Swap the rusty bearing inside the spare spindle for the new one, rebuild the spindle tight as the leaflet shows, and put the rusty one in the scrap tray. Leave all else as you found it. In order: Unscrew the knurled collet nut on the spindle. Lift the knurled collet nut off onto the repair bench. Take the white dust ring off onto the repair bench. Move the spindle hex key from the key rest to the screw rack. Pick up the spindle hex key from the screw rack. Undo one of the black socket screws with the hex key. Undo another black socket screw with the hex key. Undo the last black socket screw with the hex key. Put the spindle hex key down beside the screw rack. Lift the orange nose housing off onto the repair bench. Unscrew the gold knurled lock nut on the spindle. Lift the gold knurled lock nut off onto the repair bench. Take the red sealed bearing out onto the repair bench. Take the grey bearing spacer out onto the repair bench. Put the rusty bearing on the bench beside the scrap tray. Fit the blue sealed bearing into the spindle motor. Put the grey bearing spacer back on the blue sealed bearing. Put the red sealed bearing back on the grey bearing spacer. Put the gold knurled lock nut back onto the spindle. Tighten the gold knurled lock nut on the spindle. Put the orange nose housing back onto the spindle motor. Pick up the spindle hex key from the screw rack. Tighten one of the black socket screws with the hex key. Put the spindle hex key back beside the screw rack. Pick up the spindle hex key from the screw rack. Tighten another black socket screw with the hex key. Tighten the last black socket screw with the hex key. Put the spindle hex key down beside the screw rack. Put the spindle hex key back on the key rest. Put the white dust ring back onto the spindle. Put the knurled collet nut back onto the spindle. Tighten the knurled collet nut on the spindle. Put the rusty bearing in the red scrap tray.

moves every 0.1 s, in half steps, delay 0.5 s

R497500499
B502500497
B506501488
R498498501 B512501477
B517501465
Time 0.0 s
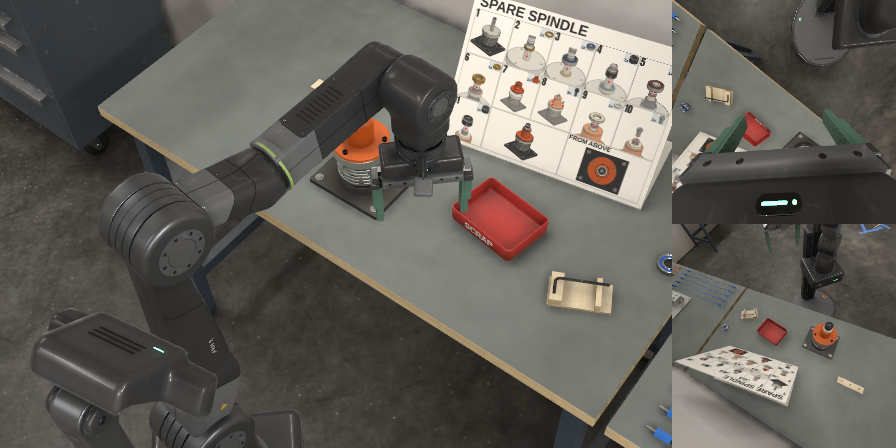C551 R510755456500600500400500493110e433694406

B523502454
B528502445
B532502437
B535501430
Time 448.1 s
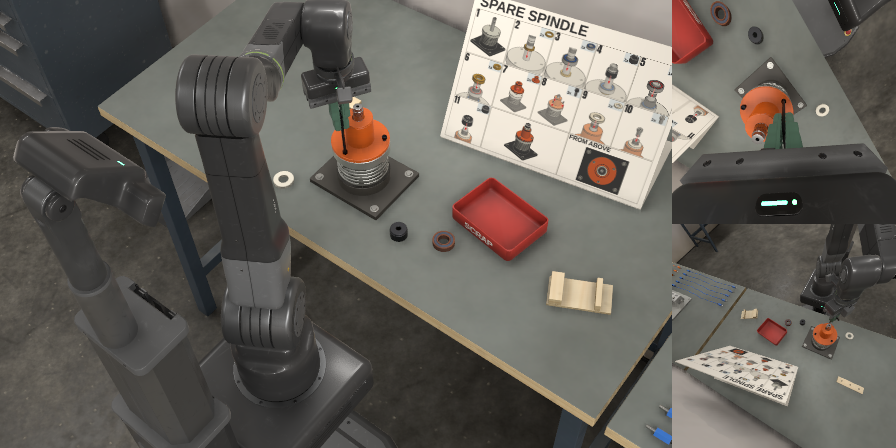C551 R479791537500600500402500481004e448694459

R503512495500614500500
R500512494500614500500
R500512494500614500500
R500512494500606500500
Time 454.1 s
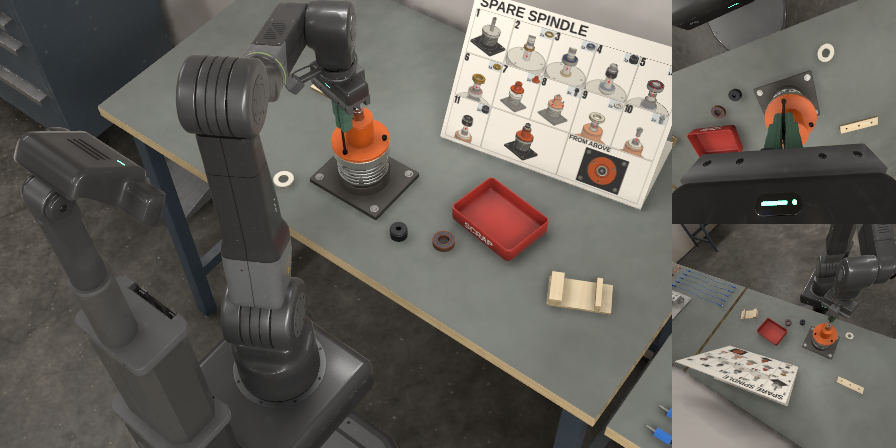C551 R480791537500600500441500580004e448694458

R502506496500568500500
R500502497499542498500
R500502497499516498500
hold
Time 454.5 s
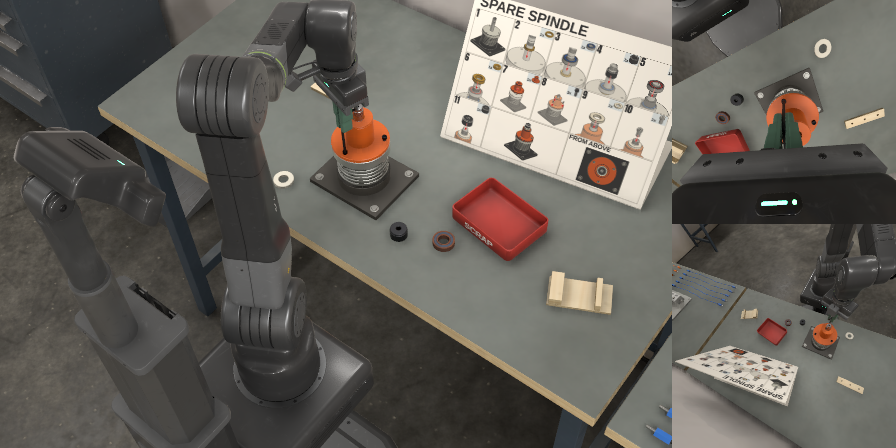C551 R480791536500600500448500585004e448694459

hold
R500502497498530501500
R500502494498560501500
R500502494500572500500
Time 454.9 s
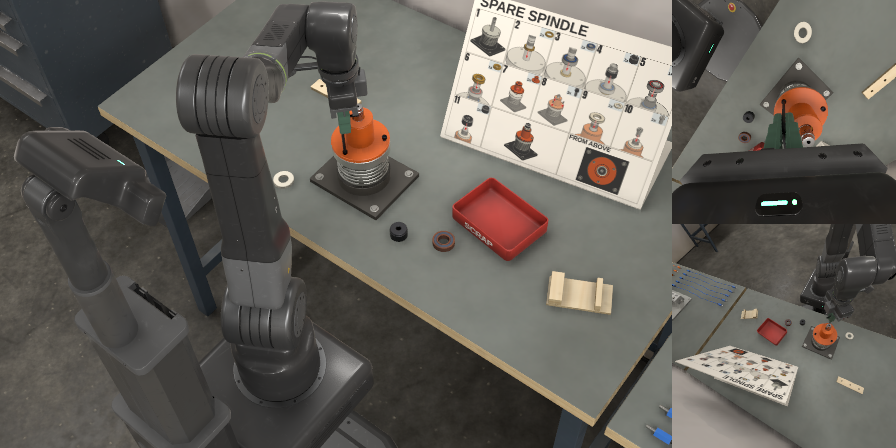C551 R480791536500600500490500600004e448694458

R499502496500568500500
R500502497499544498500
R500502497499518498500
hold
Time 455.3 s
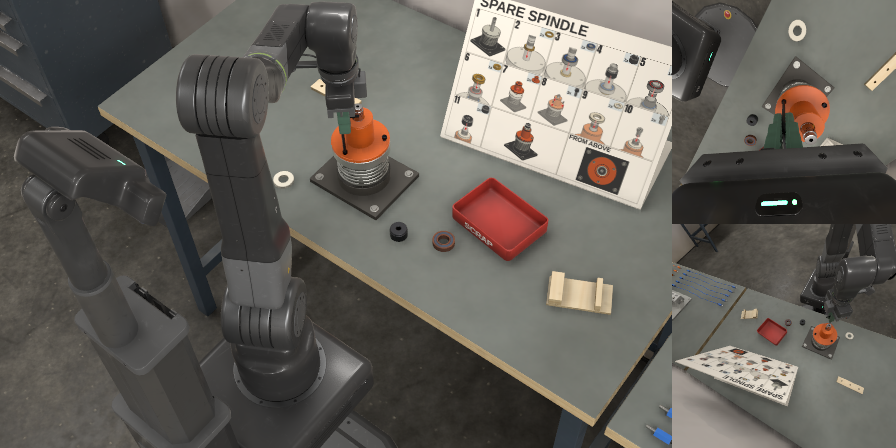C551 R480791536500600500507500600004e448694458

hold
R500502497500532500500
R499502496500562500500
R497502497500574500500
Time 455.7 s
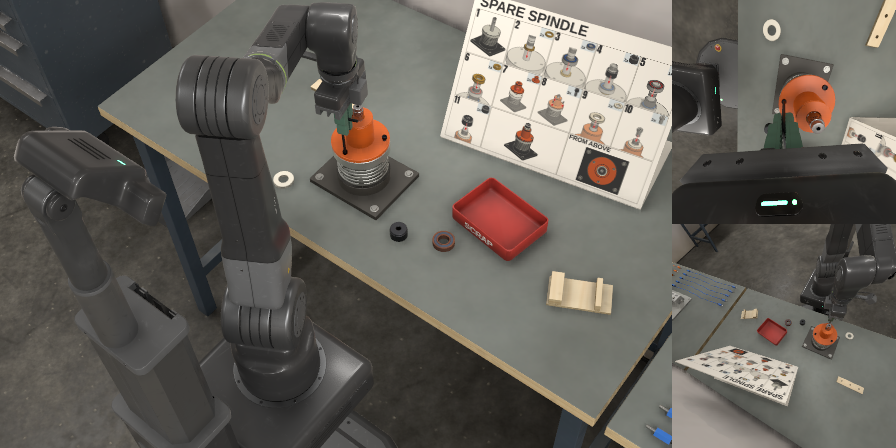C551 R480792535500600500543500590005e448694458

R497502497499572498500
R499502498499548498500
hold
hold
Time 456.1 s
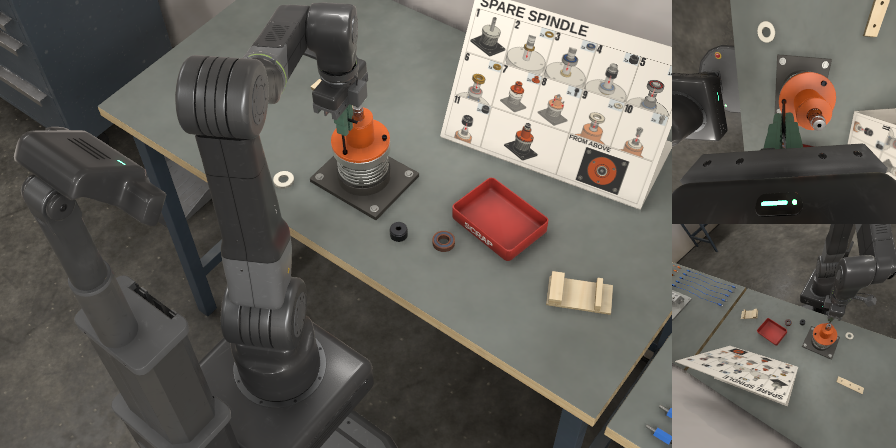C551 R480792535500600500557500582005e448694458

R500502500502504499500
R500502500502500499500
R500502500502482499500
R502498499502464499500
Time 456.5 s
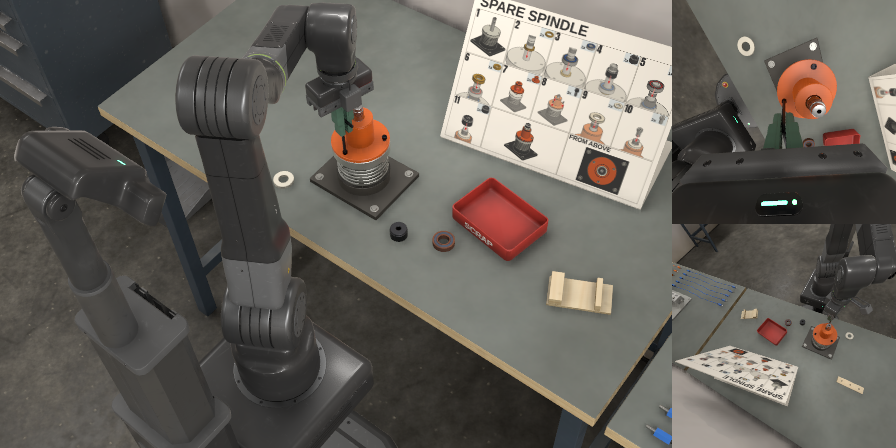C551 R480792535500600499583501555005e448694458

R502486499500456500500
R500472497500450500500
R502468493500432500500
R505474488500414500500
R508480485498404501500
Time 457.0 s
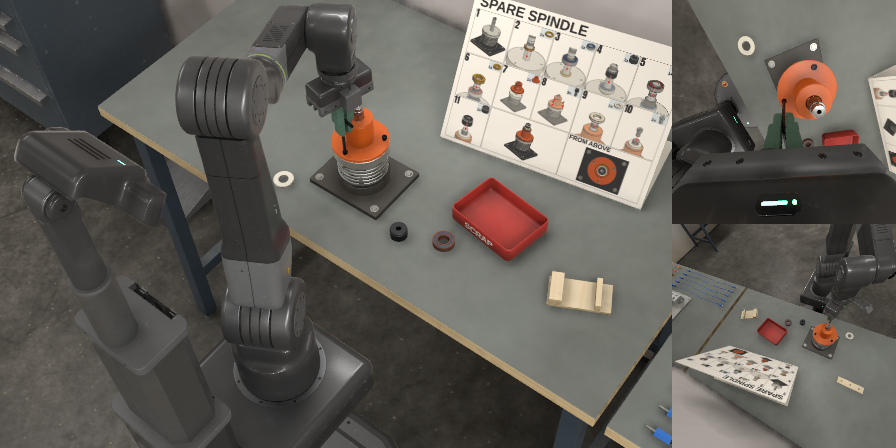C551 R480792535500600499581500559005e448694458

R510484487500402500500
R512488490500402500500
R515490493500402500500
R517492499500402500500
